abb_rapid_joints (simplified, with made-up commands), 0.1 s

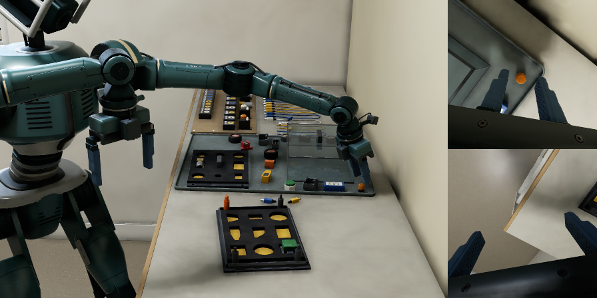R joints 111 22 -92 87 -71 96 -114, 465 -64 269, 0 0 -100, 0 100 0, 110. L joints 82 58 -96 37 82 -66 -129, 523 674 54, 13 32 -94, 93 -38 0, 37. Torso joints 357. Base. Camera 1444 -708 772, -68 63 -37, 68 73 0
T_ROB_R: MoveAbsJ [111.0,22.2,-92.4,87.1,-70.8,96.4,-114.3], v10, fine, tool0;
T_ROB_R: g_MoveTo 110.0;
T_ROB_L: MoveAbsJ [82.1,57.9,-96.4,36.9,81.9,-65.5,-128.8], v10, fine, tool0;
T_ROB_L: g_MoveTo 37.0;
Set_torso [356.9];
Set_base [0.0,0.0,0.0];

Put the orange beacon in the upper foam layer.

T_ROB_R: MoveAbsJ [111.0,22.2,-92.4,87.2,-70.8,96.4,-114.3], v10, fine, tool0;
T_ROB_L: MoveAbsJ [79.4,56.8,-95.7,35.1,82.6,-63.4,-129.1], v150, fine, tool0;
Set_base [-0.1,0.0,0.0];
